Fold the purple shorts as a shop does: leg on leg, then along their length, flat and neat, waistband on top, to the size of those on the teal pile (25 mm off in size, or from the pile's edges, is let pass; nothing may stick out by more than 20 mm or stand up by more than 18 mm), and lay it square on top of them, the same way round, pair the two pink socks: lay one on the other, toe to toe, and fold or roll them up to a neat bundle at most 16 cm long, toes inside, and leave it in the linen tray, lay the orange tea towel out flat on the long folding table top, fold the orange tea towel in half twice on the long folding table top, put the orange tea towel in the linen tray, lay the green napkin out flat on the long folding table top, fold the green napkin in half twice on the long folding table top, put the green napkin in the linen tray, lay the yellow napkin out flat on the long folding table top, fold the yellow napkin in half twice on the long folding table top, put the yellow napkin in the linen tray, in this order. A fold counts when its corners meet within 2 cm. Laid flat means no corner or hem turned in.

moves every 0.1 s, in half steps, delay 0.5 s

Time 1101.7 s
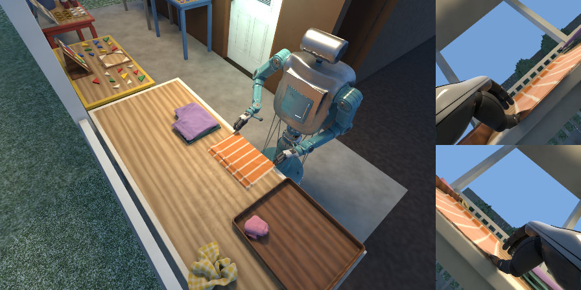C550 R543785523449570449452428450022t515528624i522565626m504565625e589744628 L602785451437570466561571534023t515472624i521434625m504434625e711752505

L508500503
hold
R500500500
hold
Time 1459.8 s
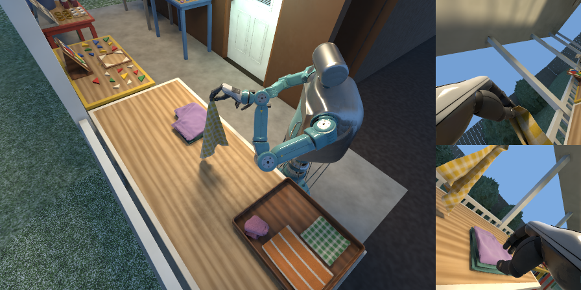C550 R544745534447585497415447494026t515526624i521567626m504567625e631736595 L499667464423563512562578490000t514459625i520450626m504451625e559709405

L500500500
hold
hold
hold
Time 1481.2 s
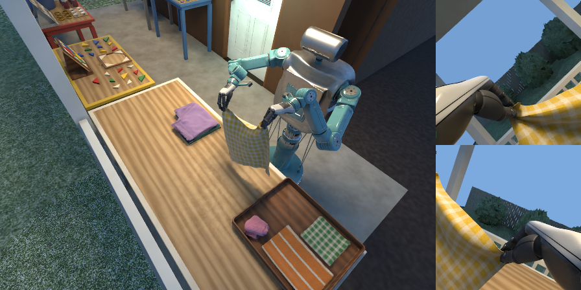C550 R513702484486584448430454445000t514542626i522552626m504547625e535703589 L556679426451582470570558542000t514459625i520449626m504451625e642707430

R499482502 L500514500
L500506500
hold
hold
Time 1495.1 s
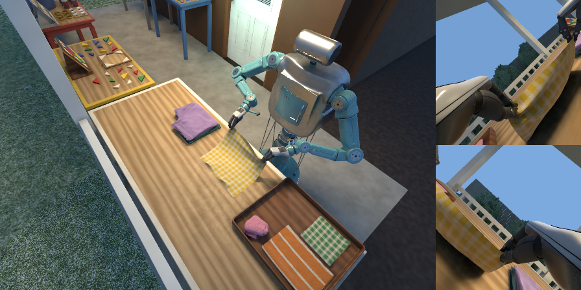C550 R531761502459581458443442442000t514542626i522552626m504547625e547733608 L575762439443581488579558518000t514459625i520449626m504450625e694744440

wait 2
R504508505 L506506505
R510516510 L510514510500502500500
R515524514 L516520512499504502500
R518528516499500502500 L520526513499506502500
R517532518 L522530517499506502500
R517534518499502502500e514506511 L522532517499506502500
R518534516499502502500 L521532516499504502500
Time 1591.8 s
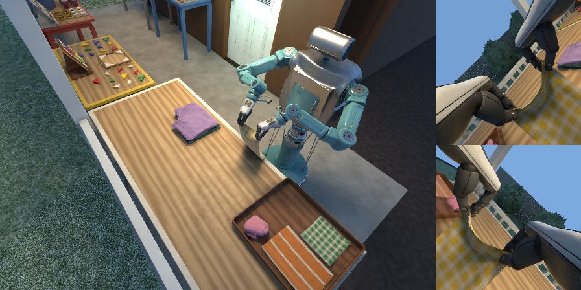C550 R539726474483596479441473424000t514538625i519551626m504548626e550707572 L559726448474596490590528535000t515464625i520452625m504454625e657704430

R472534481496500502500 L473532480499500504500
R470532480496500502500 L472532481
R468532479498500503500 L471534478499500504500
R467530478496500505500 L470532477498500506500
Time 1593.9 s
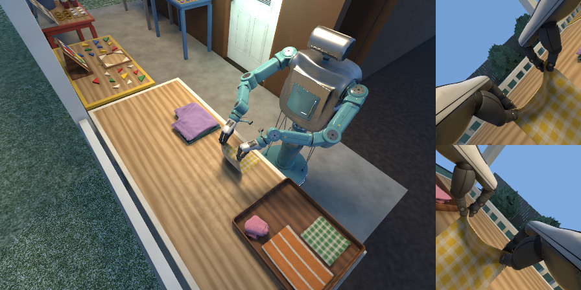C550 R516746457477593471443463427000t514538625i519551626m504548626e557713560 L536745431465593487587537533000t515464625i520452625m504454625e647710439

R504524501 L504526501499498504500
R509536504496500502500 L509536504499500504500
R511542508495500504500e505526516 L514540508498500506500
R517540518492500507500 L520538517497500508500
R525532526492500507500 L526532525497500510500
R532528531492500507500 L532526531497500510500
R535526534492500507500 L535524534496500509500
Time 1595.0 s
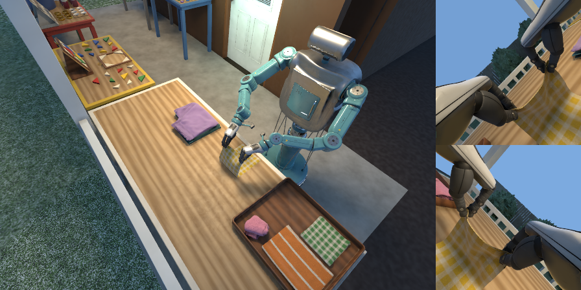C550 R521757462472589465445455429000t514538625i519551626m504548626e559724569 L542757436458589484583545533000t515464625i520452625m504454625e655722440

R536524529495500504500 L534524531498500506500
R533526530495500504500e519526534 L534528528498500506500
R532530527495500504500 L534530525498500506500
R534534525495500504500 L534532525498500506500
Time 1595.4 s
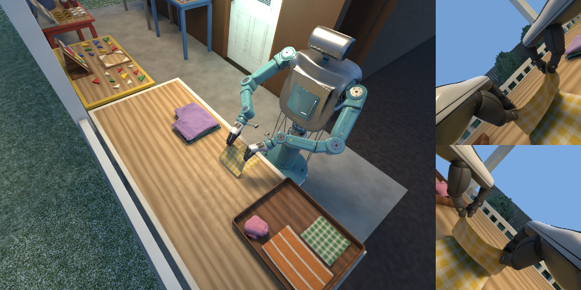C550 R529761469468586460447449432000t514538625i519551626m504548626e562732578 L550761443453586481580551532000t515464625i520452625m504454625e663729440

R533536522495500504500 L532536527
R530536523495500504500 L531538526499500504500
R528538523495500504500 L528538523498500506500e527524518
R528538523495500504500e526522525 L527540520497500508500
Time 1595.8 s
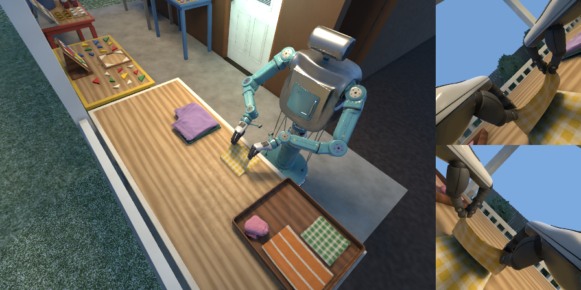C550 R536767475466584457449445434000t514538625i519551626m504548626e566738585 L557766449449583480578555531000t515464625i520452625m504454625e670736443

R526540522496500505500 L528540519
R524538521498500503500 L528540519498500503500
R520530517 L522530514
R513520512 L514520511
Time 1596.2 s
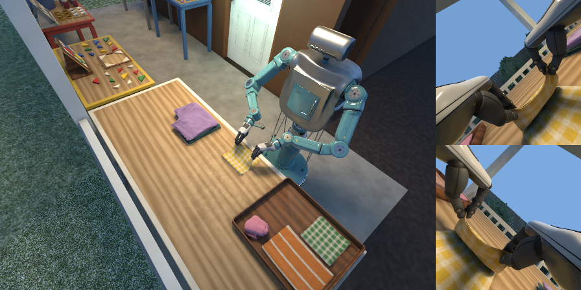C550 R542774480464581454450442436000t514538625i519551626m504548626e572744591 L563774454446581479576558530000t515464625i520452625m504454625e676742447

R507512508 L506510505
hold
hold
hold
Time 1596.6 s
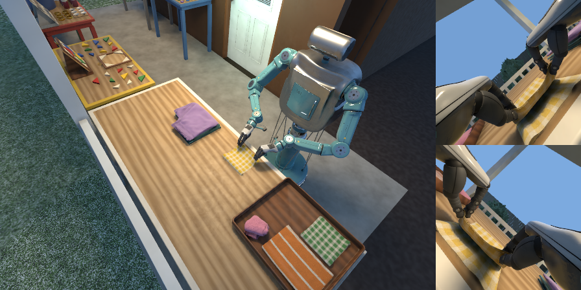C550 R547782484462579452451439437000t514538625i519551626m504548626e578748595 L569781458443579478574561529000t515464625i520452625m504454625e682746451

hold
R502502501499500502500 L502502504
R504504505 L504504508
R507504508 L506506509500500503500
R505504506 L504504508
R505506506 L505506506
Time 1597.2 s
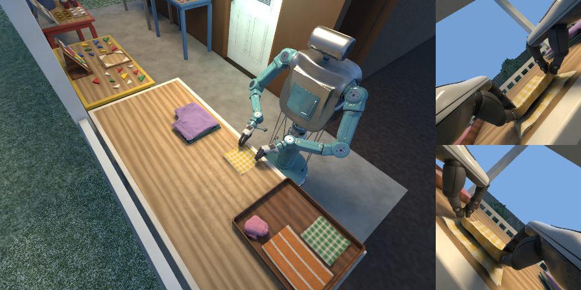C550 R548783485462579452451439437000t514538625i519551626m504548626e579749596 L569783459443579478574561529000t515464625i520452625m504454625e683747451

R505506506 L506506509
R504502505
hold
hold
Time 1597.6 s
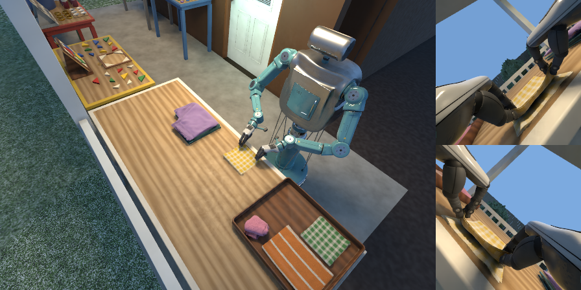C550 R549784486462579452452439438000t514538625i519551626m504548626e580749597 L570783460442579478573562529000t515464625i520452625m504454625e683748453

hold
R500498500t502517494i501488495m500495497 L500498500t502484494i500510496m501503498
R499496502t502506497i502498499m500504499 L500496500t501493497i501498500m500494500
R499494502t501495499i502512501m500514500 L501494498t501504499i501490500m500486501
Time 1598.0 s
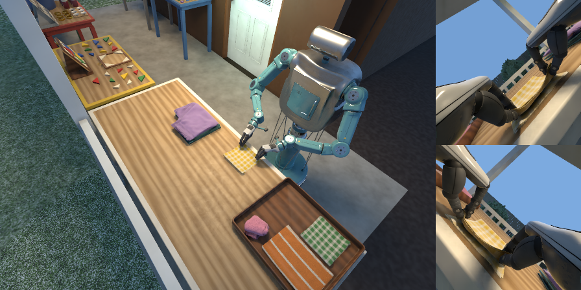C550 R550784487462579452452439438000t514538625i519551626m504548626e581749598 L571784461442579478573562529000t515464625i520452625m504454625e684748453

R498494499t500490500i501514500m500517501 L501494498t500507500i501483501m500483501
R498494499t500488500i500514499m500513500 L500494500t500509500i501482500m500486500
R500494500t500493500i500506499 L500496500i500490500
Rt500498500m500501499 Lt500502500m500497500
L500498500i500501500
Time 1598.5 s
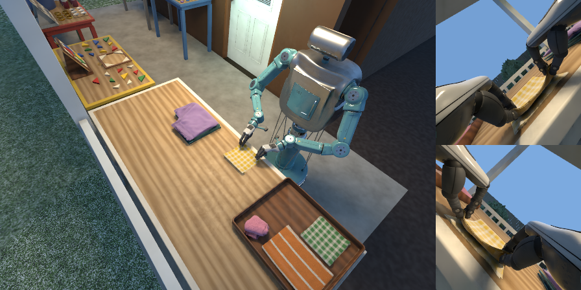C550 R550784488462579452452439438000t515538624i521554626m504553625e580749598 L571784461442579478573562529000t515464624i521449626m504448625e684748453

hold
hold
hold
R501500508 L510500497
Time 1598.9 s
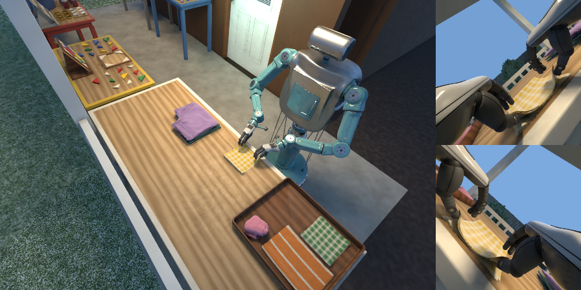C550 R549783487462579452452439438023t515528624i521566625m504566625e580749598 L571783461442579478573562529023t515472624i521434625m504434625e684748453

R501500518 L520502497
R504500531 L530500497e525494486
R508498536 L536498499
R512496537 L540496500
R513494535 L539496505
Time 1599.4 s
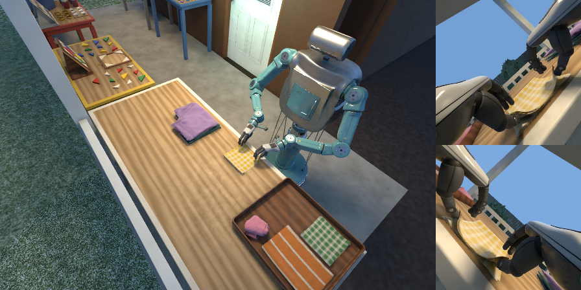C550 R549783488462579452452439438023t515528624i521566625m504565625e580749599 L572782461442579478573562529023t515472624i521435626m504434625e685748452

R514494528e498490529 L531494506
R510494520 L521496506
L510498503
R502500504
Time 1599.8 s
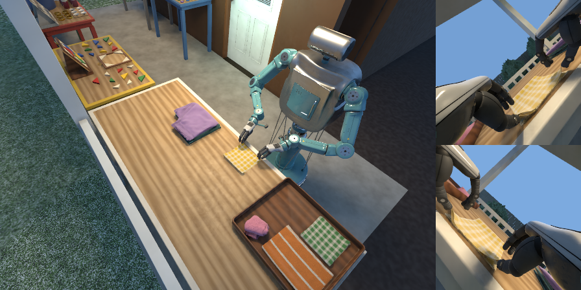C550 R551782495462579452452439438023t515528624i521566625m504565625e580748606 L579782461442579478573562529023t515472624i521435626m504434625e691747450

hold
R500500500
hold
R499494494501498498500 L494492498501500496500
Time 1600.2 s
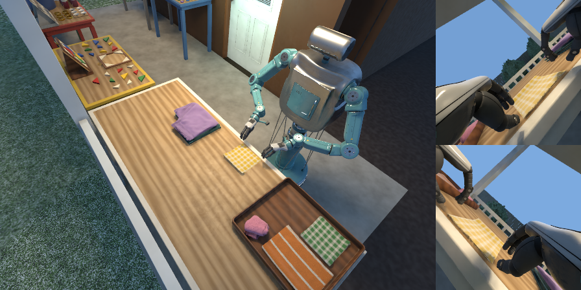C550 R553781499462579452452439438023t515528624i521566625m504565625e580747610 L584781462442579478573562529023t515472624i521435626m504434625e695746450

R498482486506496495500 L482482497503502490500
R494472475513496490500 L468472496505504484500
R488468466519496484500 L456468495508506479500
R483474460520494483500 L450472490509506474500
R477486455521492486500 L445482486508506476500
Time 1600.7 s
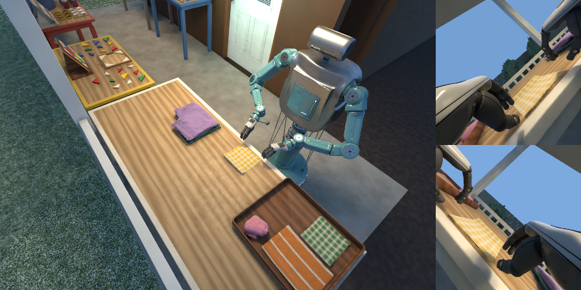C550 R553781499463579452452439437023t515528624i521566625m504565625e580747610 L584781462443579478574561529023t515472624i521435626m504434625e695746449

R469494454520492487500 L443492479507506478500e427462477
R462496451520494487500 L441498475507506478500
R456496449518494486500 L440498470507506478500
R451496448517494488500 L439498471508506479500
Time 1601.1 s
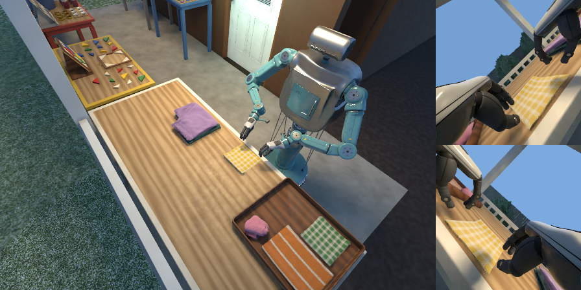C550 R551775493472587460449451429023t515528624i521566625m504565625e571741602 L576775460454588484582548529023t515472624i521435626m504434625e684741444

R450498450518494489500e470450430 L440498473508506479500
R453500449520494487500 L442500471507506478500
R451504448521494486500 L440504467507506478500
R450514447524494485500 L437514465506506475500
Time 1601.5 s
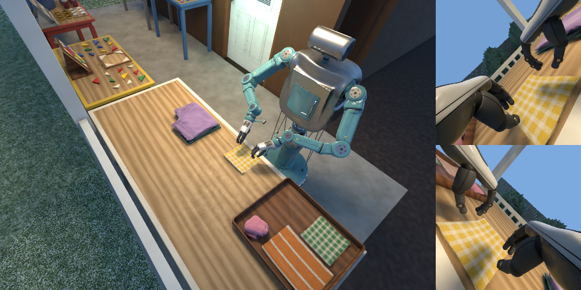C550 R544775483482594472449467421023t515528624i521566625m504565625e562734589 L564775456469594490590533528023t515472624i521435626m504434625e669733440

R458522456521494488500 L447524470506506475500
R473534472517496490500 L469534482504504481500
R488540489510498493500 L489540492504502488500
R497536498 L495536496501500496500
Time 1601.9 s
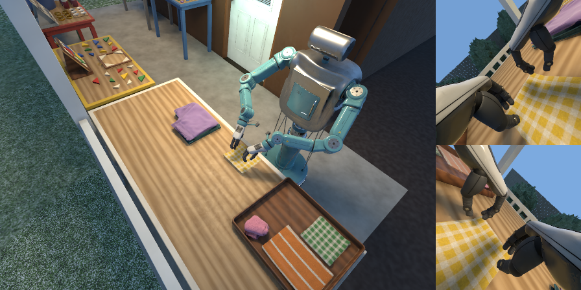C550 R534775473492599485450483415023t515528624i521566625m504565625e558724573 L552775450484599496596516525023t515472624i521435626m504434625e654724442

R499528502 L498526499
L500514500
hold
hold
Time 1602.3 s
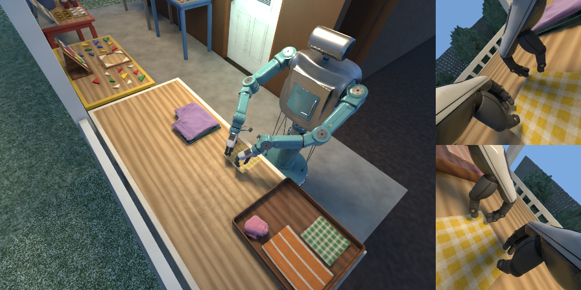C550 R528782467500600498452498412023t515528624i521566625m504565625e562719556 L545782446499600500598501522023t515472624i521435626m504434625e640719451

hold
R500502500
hold
R500502500 L500502500
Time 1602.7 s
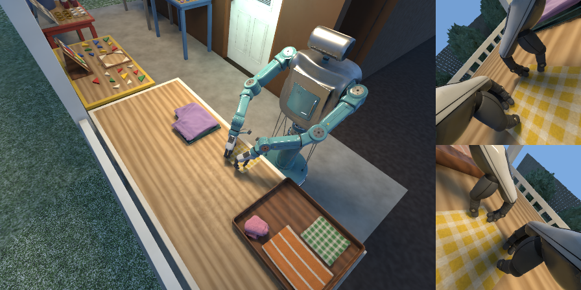C550 R528785467500600498452498412023t515528624i521566625m504565625e563720555 L544785445499600500598501522023t515472624i521435626m504434625e639720453

R500504500 L500504500
hold
L500502500
R500502500 L500502500
hold
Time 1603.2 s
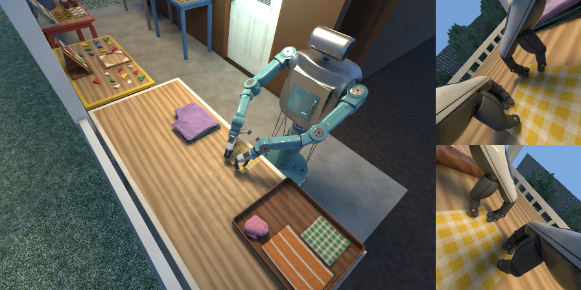C550 R528785467500600498452498412023t515528624i521566625m504565625e563720555 L544785445499600500598501522023t515472624i521435626m504434625e639720453

hold
hold
hold
R500502500 L500502500
hold
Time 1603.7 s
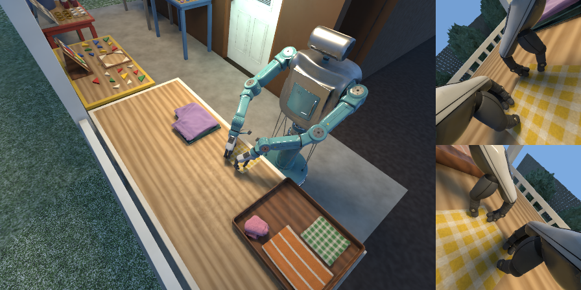C550 R528786467500600498452498412023t515528624i521566625m504565625e564721555 L545786445499600500598501522023t515472624i521435626m504434625e639720454

R500504500 L500504500
hold
hold
R500502500 L500502500
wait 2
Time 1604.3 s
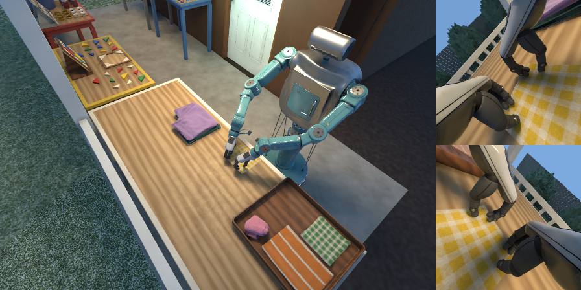C550 R528787467500600498452498412023t515528624i521566625m504565625e564721555 L544786445499600500598501522023t515472624i521435626m504434625e639720454

Lm500501500
hold
hold
hold
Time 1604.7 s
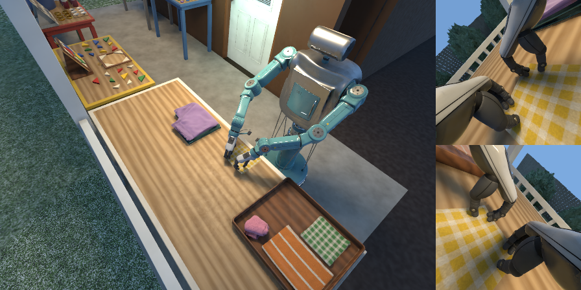C550 R528787467500600498452498412023t515528624i521566625m504565625e564721555 L544787445499600500598501522022t515472624i521435626m504435625e638720454

R500502500 L500502500m501500500
hold
L500504503
R500504500
L500502500
Lm499499500
R500502500
hold
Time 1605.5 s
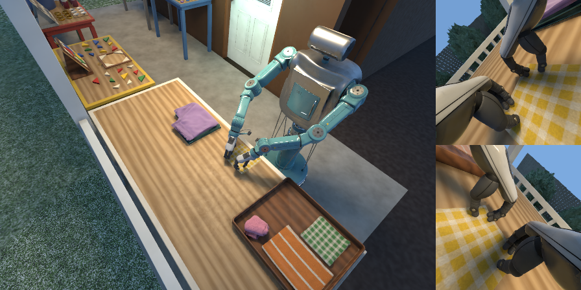C550 R528787467500600498452498412023t515528624i521566625m504565625e564721555 L544787445499600500598501522022t515472624i521435626m505435625e638720454

hold
hold
L500502500
Rm500500501
hold
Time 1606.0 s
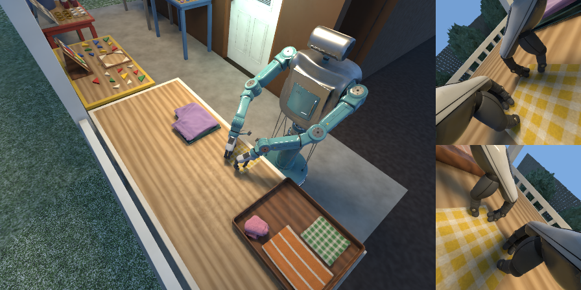C550 R528788467500600498452498412023t515528625i521566625m504565626e564721554 L544787445499600500598501522022t515472624i521435625m504435625e638720454

R500504500t501500501 Li499500499
hold
L500504500
Rt501500500m501501500
R500504500 Li501500501
Lt500497499i501499500
Lt501493499i500502500m500502500
Lt500500501i500500501m500500501
Rm499500500 Lt500502501
hold
Rt501500499 Lt500502500i500499500
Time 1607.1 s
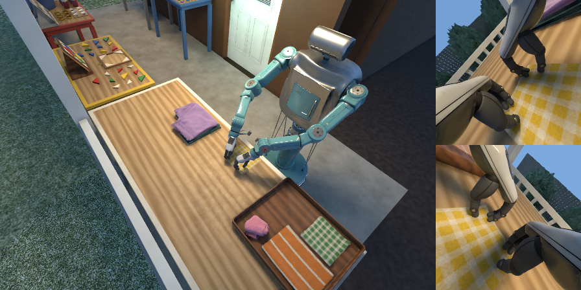C550 R528788467500600498452498412023t515528625i521566625m505565625e564721554 L544787446499600500598501522022t515472624i521435625m504435625e638720455

R502502501 L503502500m500499501
R506502505 L508502503i500498500
R510504507 L510502507m501499500
R514502511t500503500i500499500m500499500 L513504510i500500499m501499500
R516502512t500508498i500495499m500497499 L514504511i500501500
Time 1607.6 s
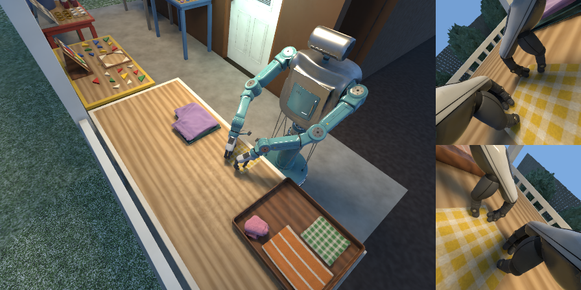C550 R528788467500600498452498412022t515528624i521566625m504565625e564721554 L544787446499600500598501522021t515471625i521436626m504435625e638720454

R516504512t501513497i499492498m500495499 L516502512
R516502512 L517502510
R516502512t500504499i500498499 L517502510
R516502512t499488503i501507502m500504501 L517504510m499500500
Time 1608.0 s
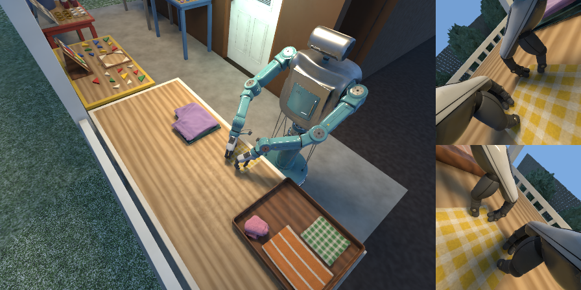C550 R530788468500600498452498412021t516529624i521566625m504565625e563722557 L546787447499600500598501522023t515472625i521434625m505434625e640721453

R514502511i501507502m500506501 L516504512
R516502512m500506502 L516502512m499501500
R516504512 L517502510
R516504512t500496501m501503501 L516502512m500501500
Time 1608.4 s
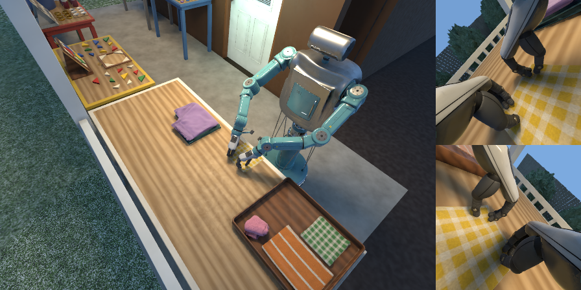C550 R533788471500600498452498412004t516541621i520558623m504561624e562724562 L549787449499600500598501522022t515472625i521435626m505434626e644723450

R516504512t500496501 L514504511
R516504515t500496501m501501500 L514504511
R516504515 L516502512
R514504511 L516502509
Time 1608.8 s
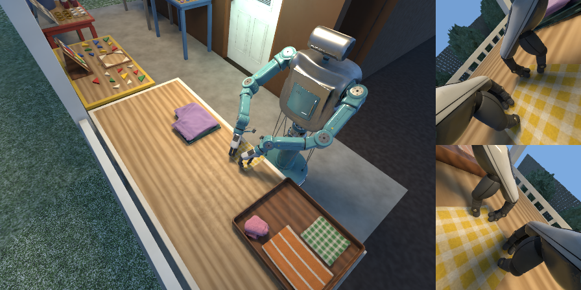C550 R537788473500600498452498412021t515530624i521565625m504566625e561725566 L552787451499600499598501522022t515472625i521435626m504434625e647725448

R510504507t500497501m499499501 L511502506i500499499m501501500
R506504505 L505502504
Rm499499500
L502502501
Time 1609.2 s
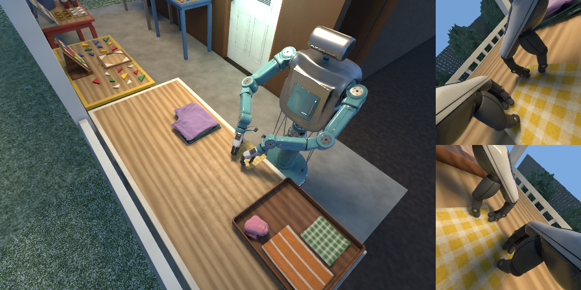C550 R540788476500600498452498412023t515529624i521565625m505567625e561727569 L555787454499600499598502522022t515472625i521435626m504434625e650726446

Li500500501
hold
hold
R500502500t501497500 L500500500m499500500
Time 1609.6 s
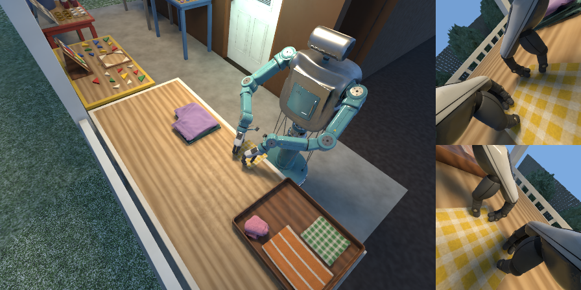C550 R541788477500600498452498412023t515528625i521565625m504566626e560727571 L557787455499600500598501522022t515472625i521435625m505435625e651726446

R500490500502500501500m500499500 L500488500m499499500
R502474501 L501472498
R502464501499502502500t500500499 L501464498500500503500
R503466500499502502500t500502500 L503466502
R501478498 L500478503
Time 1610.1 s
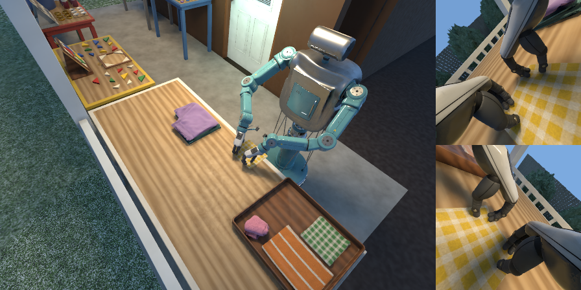C550 R541788477500600498452498412023t515528625i521565625m504566625e560727571 L557787455499600500598501522022t515472625i521435626m504435625e652726446

Rt500502500
hold
hold
R510494513495502504500t499497500i500503500m500503500 L516494509498498506500t500502500i500498500m500498500
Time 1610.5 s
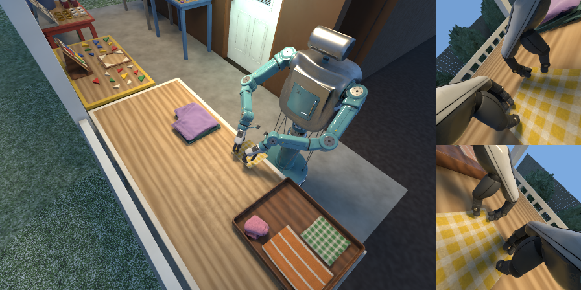C550 R542782477499600498451498413024t516526624i521565625m504565625e559726572 L557781455498600500598502522022t515472625i521435626m504434625e653725443

R524486525490502507500t499491500i500509500m500509500 L531486518498496513500t500508500i500492500m500492500
R535482539483504510500t500489500i500511500m500512500 L548484529496496519500t500512500i500489500m500489500
R543482545482504511500 L556484535493496522500i500491500
R545486547479504512500 L559488535493494522500t500505500
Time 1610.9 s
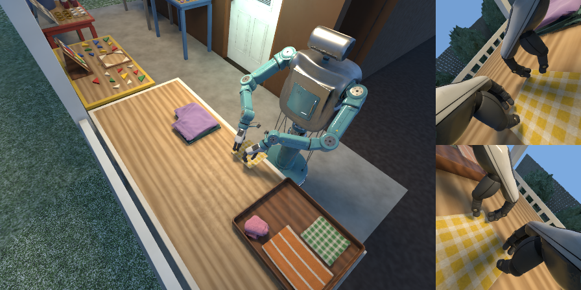C550 R542781477499600498451498413022t516528624i521565625m504565625e559725572 L557780455498600500598502522022t515472625i521435626m504434625e653724443

R545490547478506513500t500498500e517526568 L558490533495494524500e565530497
R543494545478506513500i500501500 L555494534494494525500
R545498544478504513500 L555500534492496524500
R543502543478504513500 L554504531491496526500
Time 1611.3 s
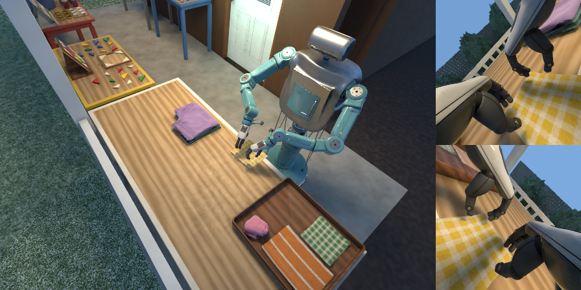C550 R548777484492599488450485415043t515518624i521576625m504576625e559729583 L566777460485599496596515524043t515482625i521425626m504424625e664729440

R542506544475506516500 L556508529491494528500
R541516546474508518500 L557516531492492531500e570536530
R542524544472508521500 L556524529490492533500
R532532537472508521500 L546532522488494533500
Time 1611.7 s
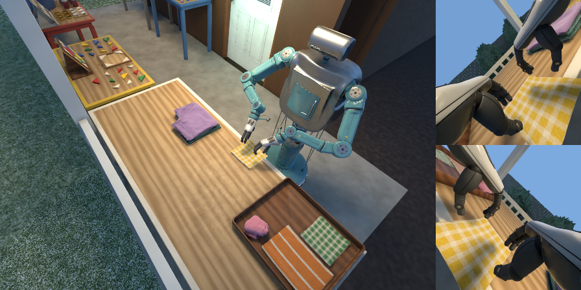C550 R557775492482594472449467420046t515516624i521577625m504577625e564735597 L577775467468594491590533527046t515484625i521423626m504423625e678736441

R525540526472506521500e562530534 L534540515486494532500
R515550514478504516500 L518550509491496526500
R506556505484502511500 L506556505494498518500
R500550500491500508500 L498550499494498511500
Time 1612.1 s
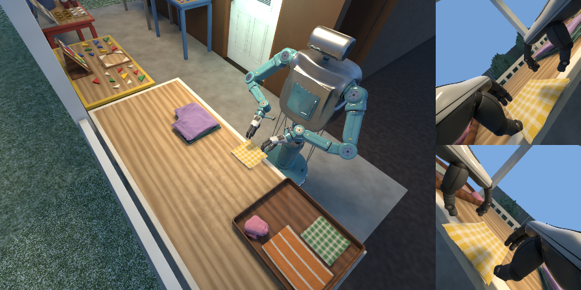C550 R565777501469584457451446431046t515516624i521577625m504578625e575743610 L588777473449584483579554529046t515484625i521423626m504423625e692744446

R500540500494500505500 L497540500495500506500
R500522500 L497522500498500503500
hold
hold
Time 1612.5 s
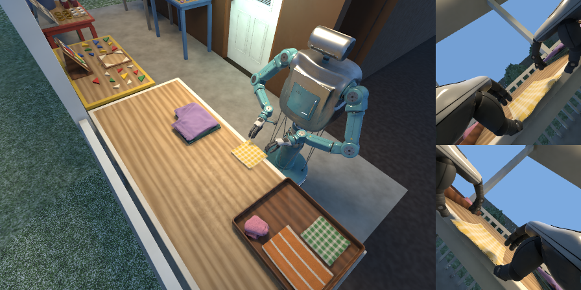C550 R568786504458572445456431443046t515516624i521577625m504578625e586749614 L592786474435572476567569527046t515484625i521423626m504423625e699749455

hold
hold
R495500494 L494500495
R491498488 L486500489
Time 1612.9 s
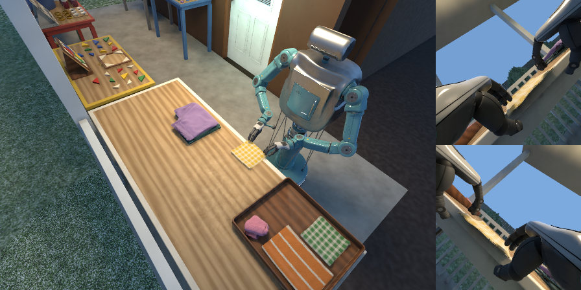C550 R568791504456569443457428445046t515516624i521577625m504578625e588750613 L591791474433569474565572525046t515484625i521423626m504423625e698751458

R486498479502500501500 L479500484
R482498474 L475498484
R479498472 L471500486501500498500
R479498474 L470500487e474498495
R482498481 L474500491
R488500486 L482500494
